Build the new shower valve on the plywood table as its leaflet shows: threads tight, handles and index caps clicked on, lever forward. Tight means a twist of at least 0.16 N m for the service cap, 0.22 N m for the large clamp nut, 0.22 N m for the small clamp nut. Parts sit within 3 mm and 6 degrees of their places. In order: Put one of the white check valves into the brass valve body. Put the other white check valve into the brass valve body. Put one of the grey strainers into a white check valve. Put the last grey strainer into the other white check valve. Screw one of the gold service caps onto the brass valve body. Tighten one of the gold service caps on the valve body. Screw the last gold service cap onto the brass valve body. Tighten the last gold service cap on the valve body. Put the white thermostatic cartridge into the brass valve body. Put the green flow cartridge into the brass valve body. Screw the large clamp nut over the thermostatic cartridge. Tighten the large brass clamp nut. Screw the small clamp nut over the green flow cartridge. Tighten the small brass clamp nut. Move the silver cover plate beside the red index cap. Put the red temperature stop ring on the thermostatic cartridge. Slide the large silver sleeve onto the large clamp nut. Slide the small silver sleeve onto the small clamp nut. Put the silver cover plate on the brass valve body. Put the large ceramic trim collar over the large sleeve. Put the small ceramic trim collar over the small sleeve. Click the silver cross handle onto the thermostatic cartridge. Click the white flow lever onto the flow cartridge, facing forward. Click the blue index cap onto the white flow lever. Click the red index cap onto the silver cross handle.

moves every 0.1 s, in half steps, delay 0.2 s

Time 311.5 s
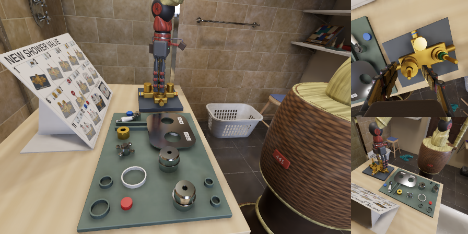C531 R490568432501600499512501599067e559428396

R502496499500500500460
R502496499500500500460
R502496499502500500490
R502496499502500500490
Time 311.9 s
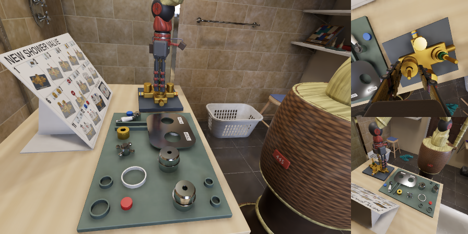C531 R490568432501600499512501599045e558428396

R502496499500500500490
hold
hold
hold
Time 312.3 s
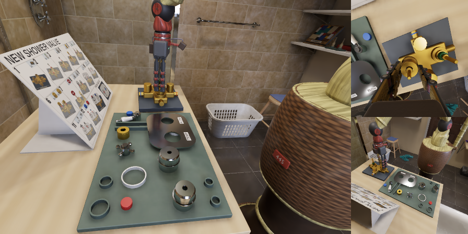C531 R490568432501600500512500599044e559428396

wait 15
R502496499500506502500
R502496499500518502500
R502496499500528500500
R502496499500532500500
R502496499500532500500
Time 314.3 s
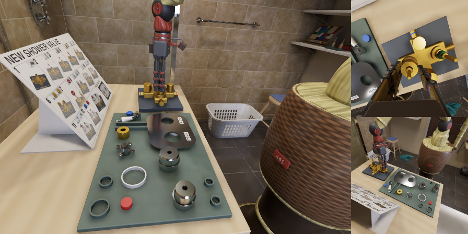C531 R490568432500600500521500598044e559428396

R502496499500530500500
R502496499500530500500
R502496499500532500500
R502496499500532500500
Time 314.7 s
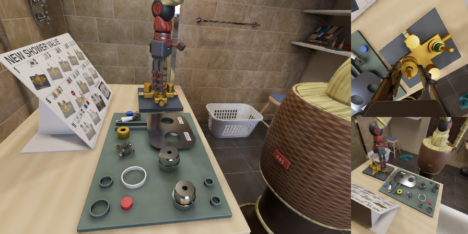C531 R490568432500600500543500590044e559428396

R502496499500530500500
R502496499500530500500
R502496499500530500500
R502496499500530500500
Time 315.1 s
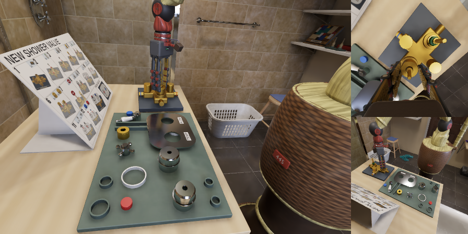C531 R490568432500600499563500578044e559428396

R502496499500532500500
R502496499500532500500
R502496499500530500500
R502496499500530500500
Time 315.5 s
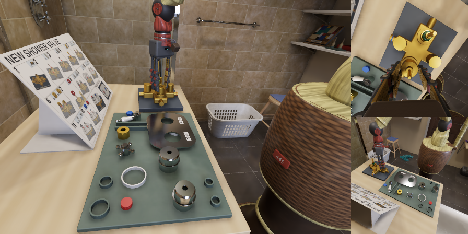C531 R490568432500600499577500563044e559428396

R502496499500530500500
R502496499500524500500
R502496499500512500500
hold
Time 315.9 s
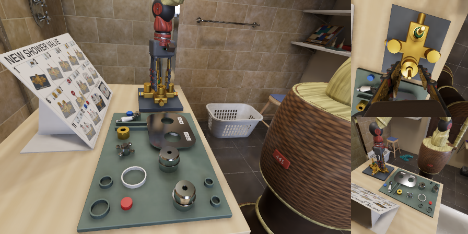C531 R490568432500600499590500544044e559428396

hold
R502496499500514500500
R502496499500542500500
R502496499500562500500
